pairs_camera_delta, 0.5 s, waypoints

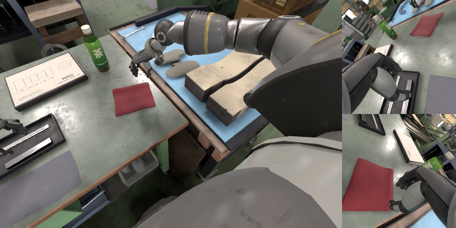R -114 -158 647, 0 54 84, -99 -14 9, 36, tips 13 19 104, 17 66 105, 3 68 105, -10 70 102, -22 69 93. L -424 76 439, 0 54 84, -11 84 -54, 46, tips 13 -10 104, 18 -68 105, 3 -69 105, -10 -69 102, -23 -71 92. Camera 1308, 0 -54 -84

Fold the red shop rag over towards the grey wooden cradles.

R: position x=-84 y=+66 z=-28 rotation rx=-0.4 ry=-12.8 rz=-19.7 grip=+11 thumb thumb_x=+0 thumb_y=-9 thumb_z=+0 index index_x=+0 index_y=+3 index_z=+0 middle middle_x=+0 middle_y=+1 middle_z=+1 ring ring_x=+0 ring_y=+0 ring_z=+0 little little_x=-1 little_y=+1 little_z=-1 | L: position x=+42 y=-34 z=+59 rotation rx=+0.4 ry=+0.8 rz=+1.9 grip=+1 thumb thumb_x=+0 thumb_y=+0 thumb_z=+0 index index_x=+0 index_y=+0 index_z=+0 middle middle_x=+0 middle_y=+0 middle_z=+0 little little_x=+0 little_y=+0 little_z=+0
